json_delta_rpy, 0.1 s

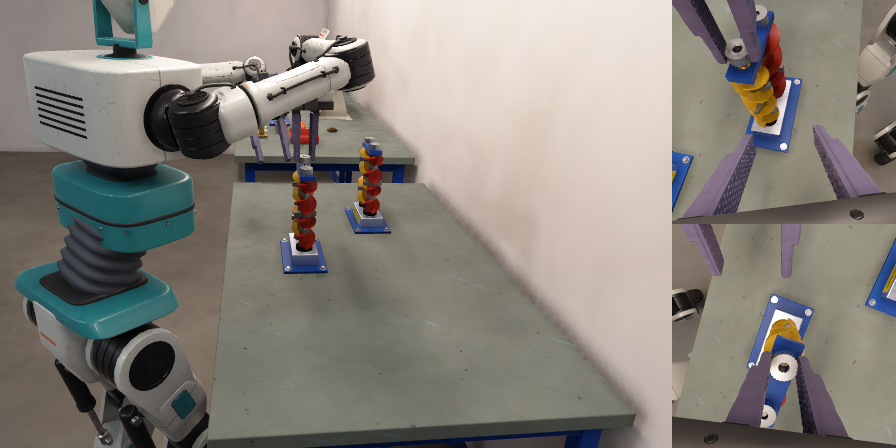R 498 -77 265, 0 0 -100, 85 -53 0, 28. L 509 40 234, -25 -53 -81, -91 42 0, 67. Base. Camera -541 -990 629, 74 57 -37, 62 -78 5

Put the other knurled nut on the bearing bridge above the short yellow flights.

{"right": {"position": {"x": 0.1, "y": -0.4, "z": -2.6}, "grip": 0.14}}
